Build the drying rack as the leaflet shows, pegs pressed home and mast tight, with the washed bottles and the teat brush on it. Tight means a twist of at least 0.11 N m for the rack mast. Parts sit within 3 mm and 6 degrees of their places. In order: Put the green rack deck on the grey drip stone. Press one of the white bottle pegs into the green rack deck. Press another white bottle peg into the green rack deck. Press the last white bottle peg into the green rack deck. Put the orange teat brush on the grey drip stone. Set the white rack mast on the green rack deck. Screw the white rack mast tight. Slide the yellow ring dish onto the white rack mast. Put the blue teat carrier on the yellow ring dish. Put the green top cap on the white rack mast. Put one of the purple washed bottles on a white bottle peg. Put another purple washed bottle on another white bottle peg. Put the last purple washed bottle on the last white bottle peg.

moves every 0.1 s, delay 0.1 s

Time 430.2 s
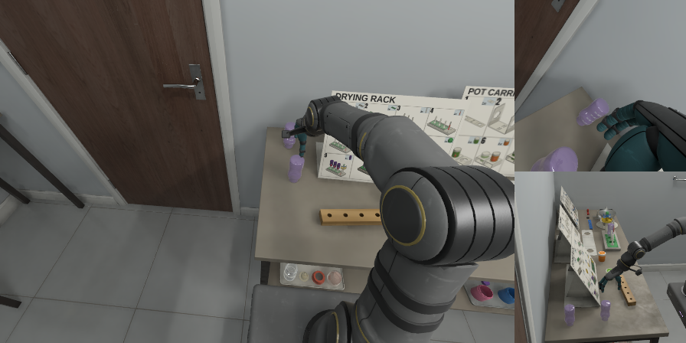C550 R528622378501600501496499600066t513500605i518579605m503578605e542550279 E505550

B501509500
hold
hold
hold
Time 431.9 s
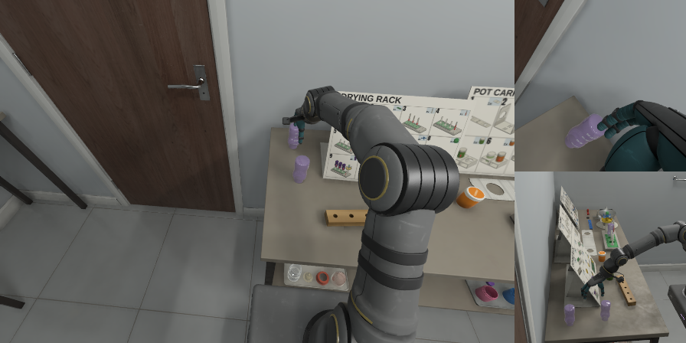C550 R532630402500600503497497600070t513498605i518581605m503581605e546564300 E505550

R506516550
R505517546502500500500
R504517539
R504515533
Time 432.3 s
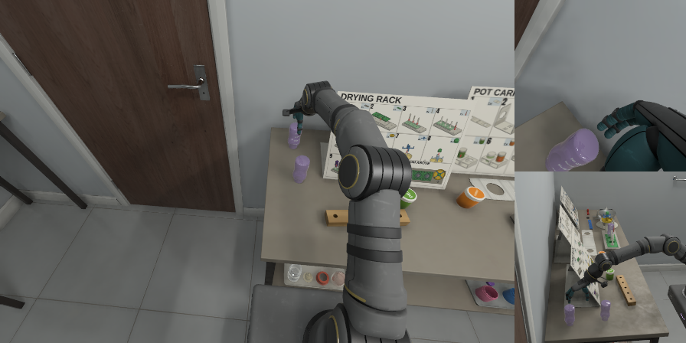C550 R534636420500600505497495600070t513498605i518581605m503581605e545580313 E505550

R503512524
R503509517
hold
R501502504
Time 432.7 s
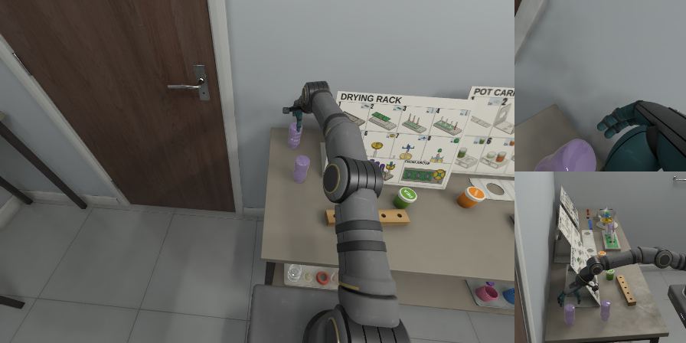C550 R535639425500600505497495600070t513498605i518581605m503581605e543593319 E505550

hold
hold
hold
R500501500
R500503500
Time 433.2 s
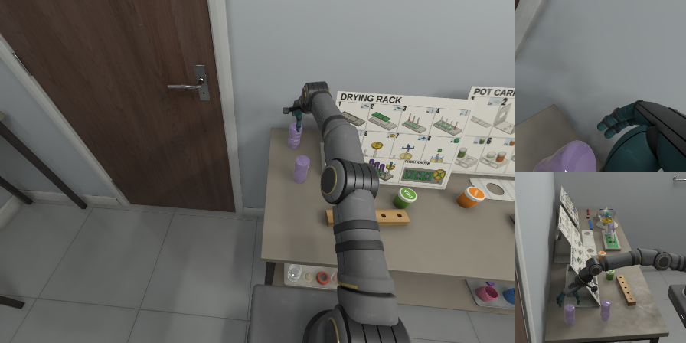C550 R535639426500600505497495600070t513498605i518581605m503581605e543594319 E505550

R500507500499500500500
R501511500498500500500
R501513499
R500514499498500500500
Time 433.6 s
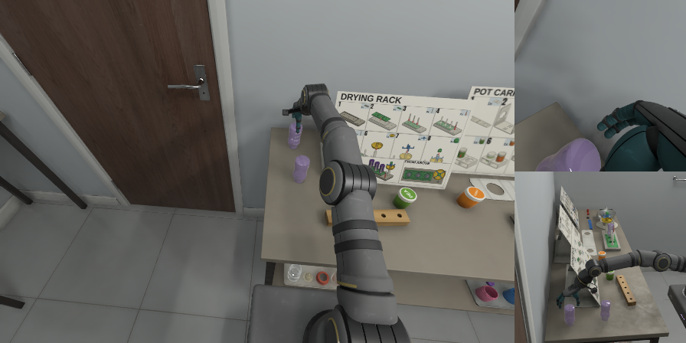C550 R535642426500600504497496600070t513498605i518581605m503581605e543596320 E505550

R501514499498500500500
R501514500497500500500
R501511500
R500508500
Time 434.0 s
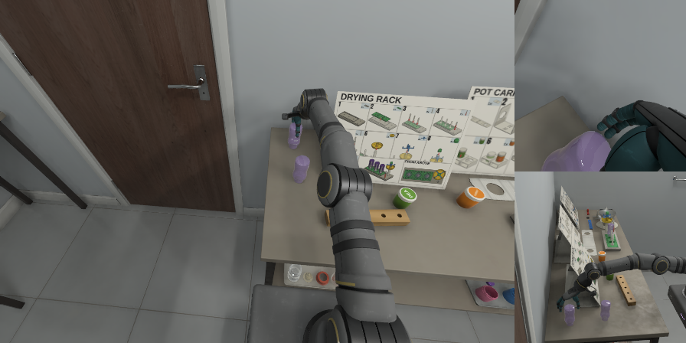C550 R535648426500600501497499600070t513498605i518581605m503581605e542601321 E505550

hold
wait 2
Rt500502500i500498500m500497500
Rt500504500i500495500m500495500
hold
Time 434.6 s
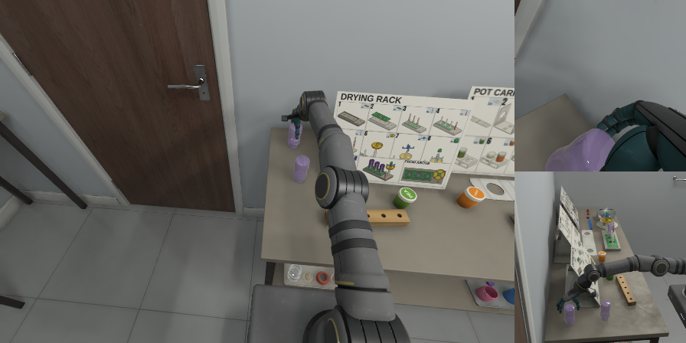C550 R535648425500600501497499600066t513500605i518578605m503578605e542601321 E505550

Rt500503500i500496500m500495500
Rt500503500i500495500m500495500
Rt500503500m500495500
Rt500503500i500495500m500495500
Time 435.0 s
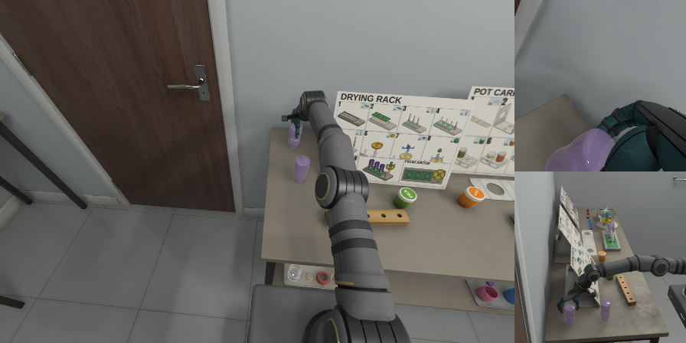C550 R535648426500600501497499600056t513504605i518572605m503572605e542601321 E505550

Rt500503500i500495500m500495500
Rt500503500i500495500m500495500
Rt500503500i500495500m500495500
Rt500503500i500495500m500495500
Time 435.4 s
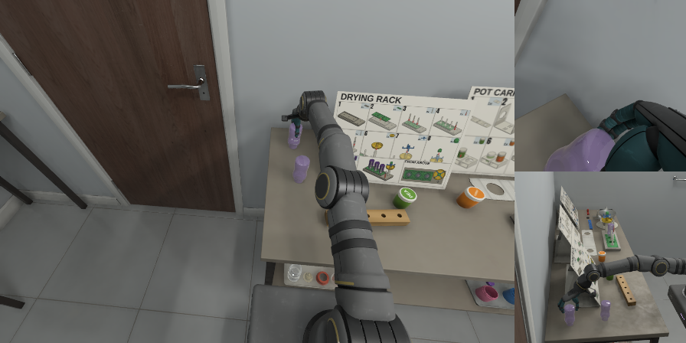C550 R535648426500600501497499600048t513506605i518567605m503567605e542601321 E505550

Rt500504500i500495500m500495500
Rt500499500i500495500m500495500
Rt500503500i500498500m500499500
Rt500509499i500496499m500499499
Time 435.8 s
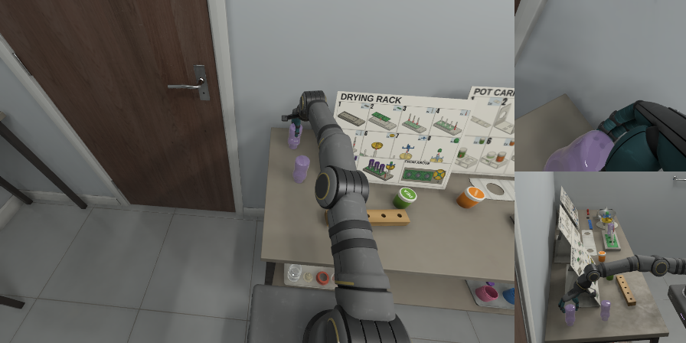C550 R535648426500600501497499600044t513506605i518563606m503562606e542601321 E505550

Rt501516499i500494499m500498499
Ri500493499m500496499
Rt501515498i500490498m500493498
Ri499489498
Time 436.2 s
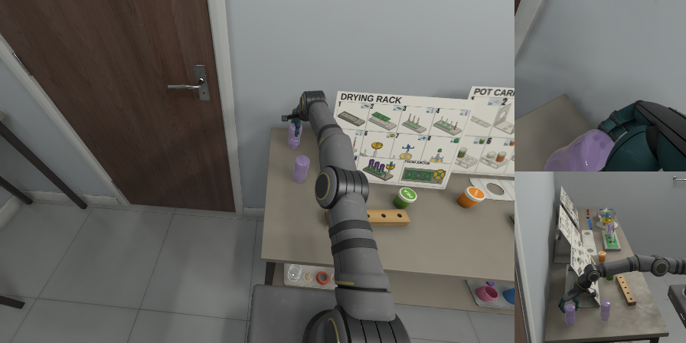C550 R535648425500600501497499600041t513509605i518564606m503563605e542601321 E505550

hold
Rm501494499
hold
hold
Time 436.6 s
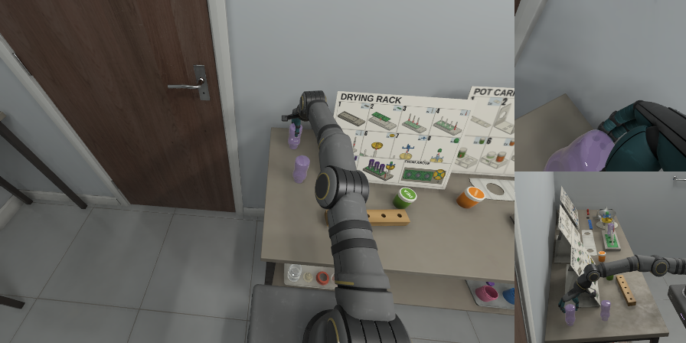C550 R535648425500600501497499600041t513509604i517563605m503562605e542601321 E505550

R500497499
R500493498
R500488496
R501484494
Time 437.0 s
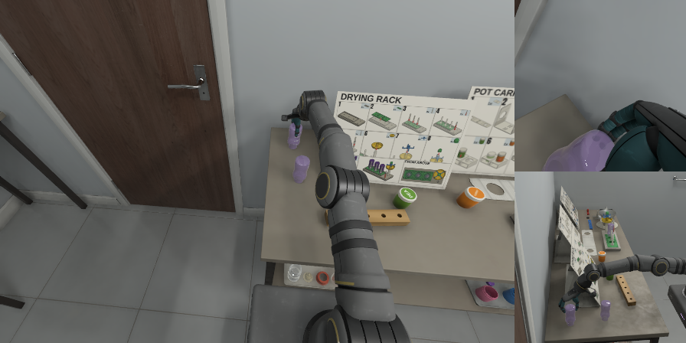C550 R535647425500600501497499600041t513509604i517563605m504562605e542599321 E505550

R501479491
R501476487
R500472482
R500468479
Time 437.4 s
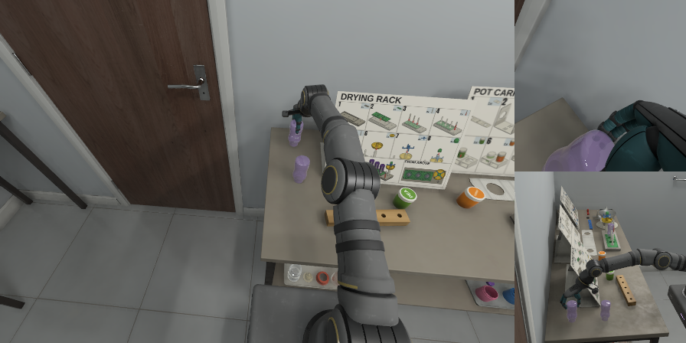C550 R535640422500600501497499600041t513509604i517563605m504562605e544588317 E505550

R500464475499500500500
R500461472
R501461467
R502462463
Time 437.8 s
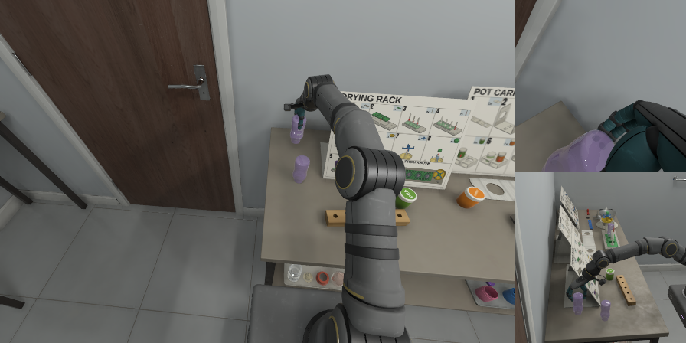C550 R535628414501600501497499600041t513509604i517563605m504562605e545573309 E505550

R505466459
R507471456499501500500
R509477454
R511482452499502500500
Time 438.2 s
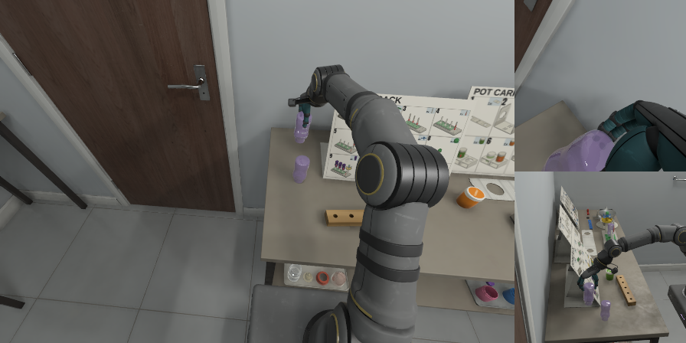C550 R536617400501600501497499600041t513509604i517563605m504562605e546560294 E505550

R513488451499502500500
R516491451499502500500
R521494452499502500500
R527494454499503500500
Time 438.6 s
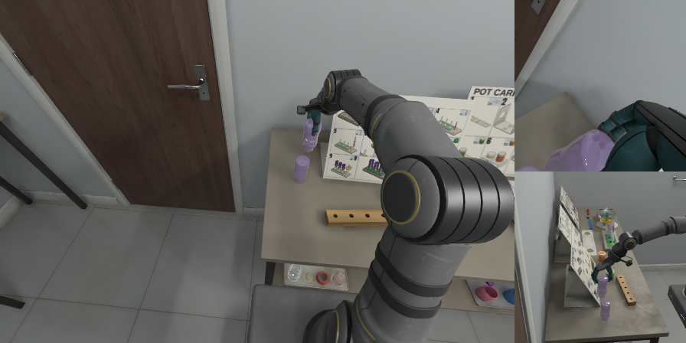C550 R541612381501600501500499600041t513509604i517563605m504562605e545551278 E505550

R533495458499504500500
R537496463499505500500
R542498469499506500500
R546499474499507500500
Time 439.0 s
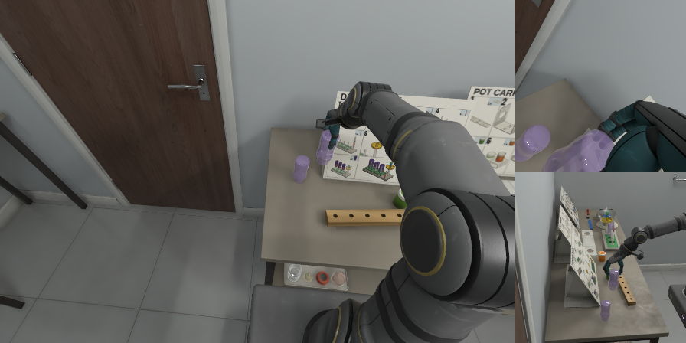C550 R553611368501600501505499600041t513509604i517563605m504562605e543548266 E505550

R549499478499507500500
R550498479499507500500
R550499480499506500500
R549500481500506500500
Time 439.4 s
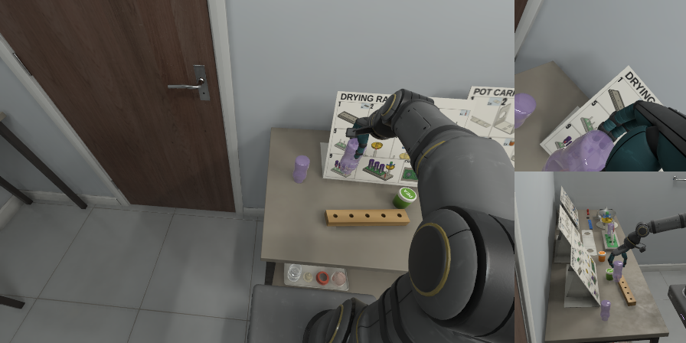C550 R570611360501600500514500599041t513509604i517563605m504562605e542548263 E505550

R550500482500506500500
R550500483500507500500
R551500484499507499500
R551500484499506499500
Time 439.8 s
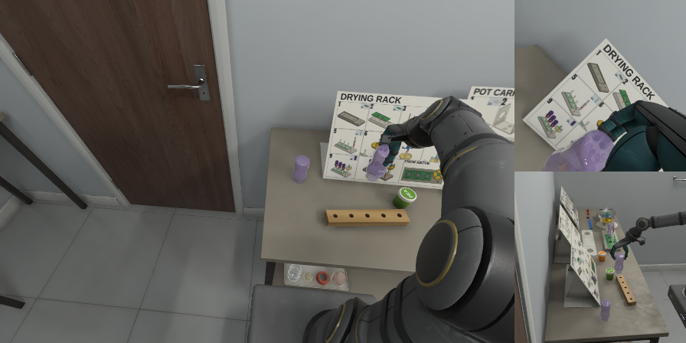C550 R587611354500600500521500598041t513509604i517563605m504562605e544548263 E505550

R551500485500505500500
R551499486500505500500t500515498i500490498
R551499487500505500500
R551499488500505499500
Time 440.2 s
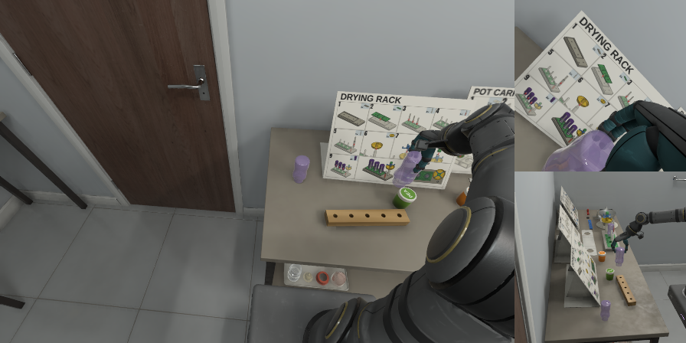C550 R602611349501600500526500597041t513509604i518563605m504562605e549549267 E505550

R547500488500504499500
R543501489500504499500
R537501490500503500500
R532500493500503500500
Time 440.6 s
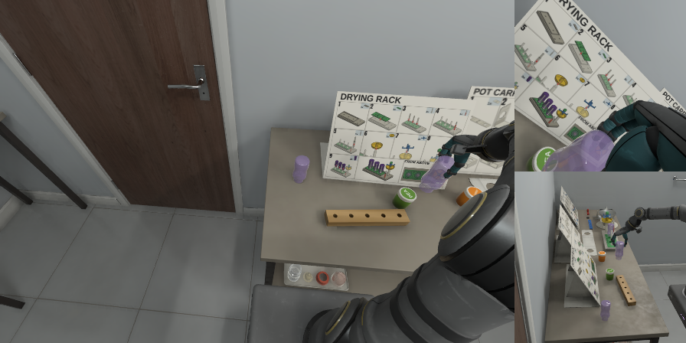C550 R619611345501600499531500595041t513509604i518562605m504562605e555551270 E505550

R527500494
R522500495500502500500
R517500496
R511500498500501500500
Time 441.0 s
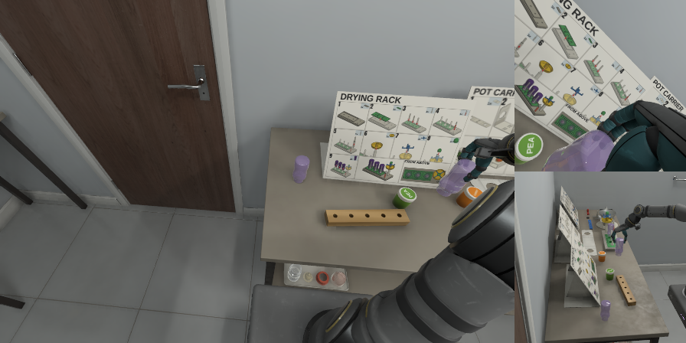C550 R627611343500600499533501594041t513509604i518562605m504562605e559552273 E505550

R507499499
R503500500
hold
hold
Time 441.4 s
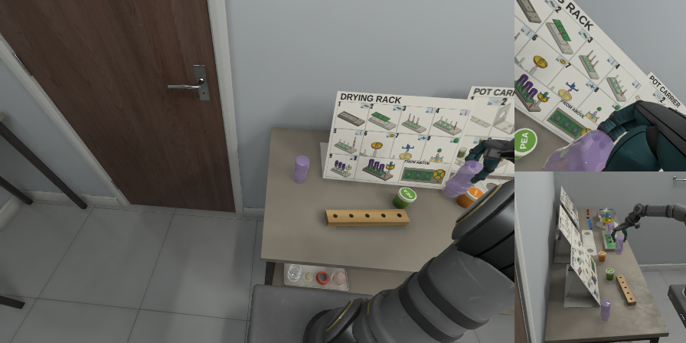C550 R629611342501600499534500594041t513509604i518562605m504562605e560553273 E505550

hold
hold
hold
R499499501
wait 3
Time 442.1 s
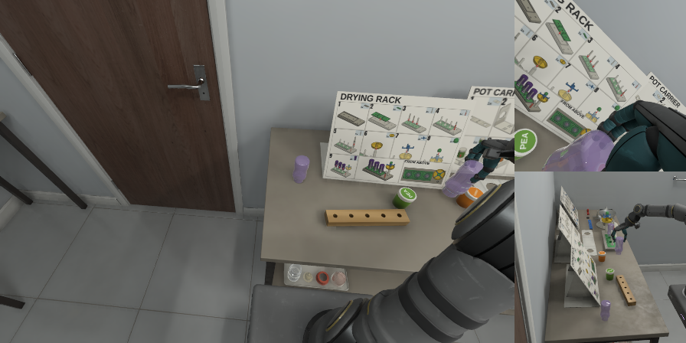C550 R629611343501600499534500594041t513509604i518562605m504562605e560553273 E505550

hold
B500498500
Rt502515498m500494498 B500490500
B500479500
R503501500 B500468500
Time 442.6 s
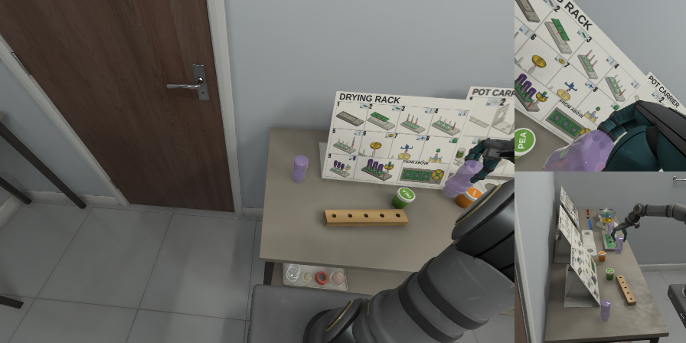C550 R632610343501600499534500594041t514509604i518562605m504562605e565552273 E505550

B500458500
B499450500
B499443500
B499437499
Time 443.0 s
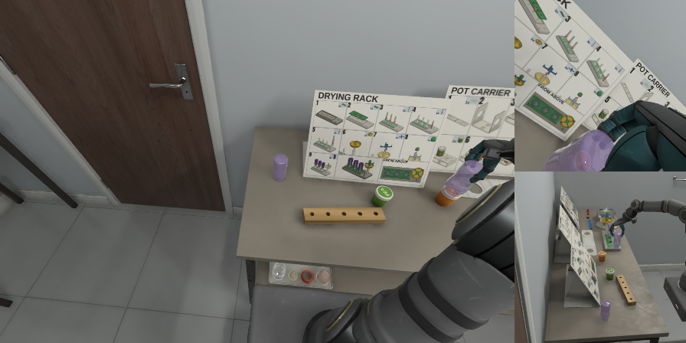C550 R639610341501600499534500594041t514509604i518562605m503562605e568552271 E505550

B500432499
Rt500515499m500495499 B500430500
B499431500
B499433500
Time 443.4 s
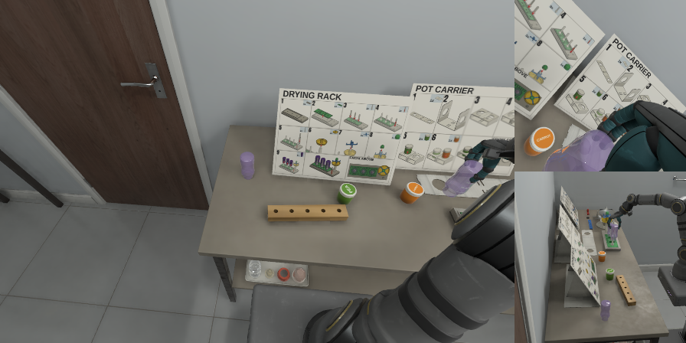C550 R639611343500600499534500594041t514509605i518562605m503562605e567552274 E505550

B499437500
B500442500
B500449500
B500458500
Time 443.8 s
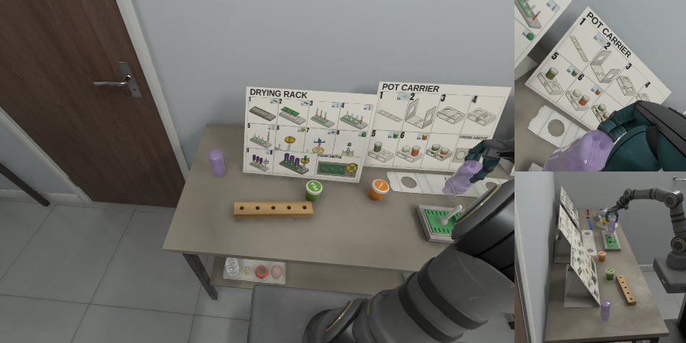C550 R637607341500600499534500594041t514509605i518562605m503562605e566549272 E505550

B499468500
B500479500
B500490500
hold
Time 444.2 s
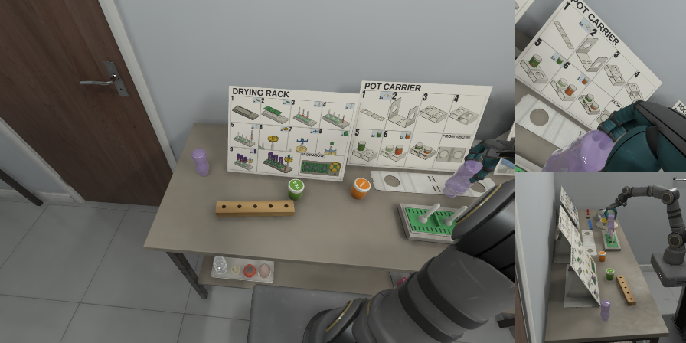C550 R629610342500600499533500594041t514509605i518562605m503562605e560552272 E505550

Rt499516498i500491498
hold
hold
hold
